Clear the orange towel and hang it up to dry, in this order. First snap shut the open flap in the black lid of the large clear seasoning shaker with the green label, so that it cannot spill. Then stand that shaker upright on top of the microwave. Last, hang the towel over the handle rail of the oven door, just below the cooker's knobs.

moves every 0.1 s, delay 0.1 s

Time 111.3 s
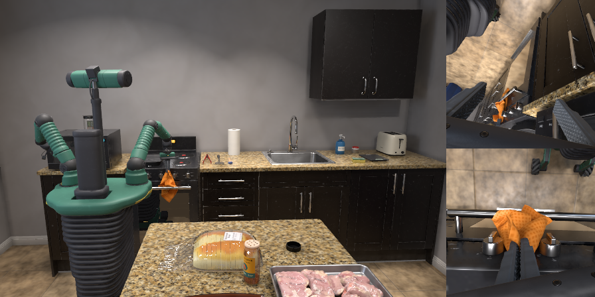C511 R393666844499600500405499469004e381565773 L237639797565572525464500593110e233551725

R500502499
hold
hold
hold
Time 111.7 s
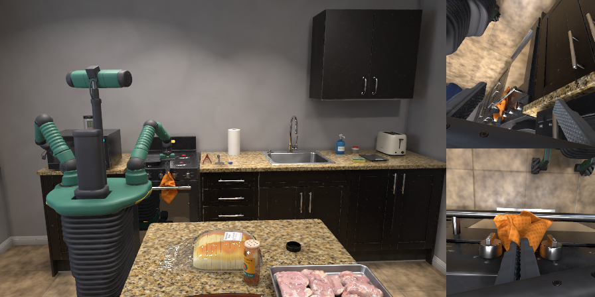C511 R393667844499600500405499469004e381566774 L237639797565572525464500593110e233551725

hold
R501501490501501500500
R502503480502502500500
R502504473502502500500
R502505471502502501500
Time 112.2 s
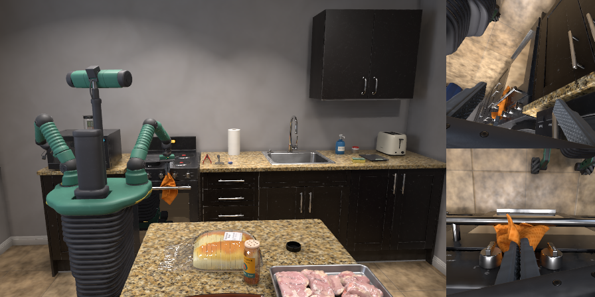C511 R394669839499600503404500471004e381563771 L237639798565572525464500593110e233551725

R502507470502503501500
R502508472502503501500
R502511474502503501500
R502515476503504501500
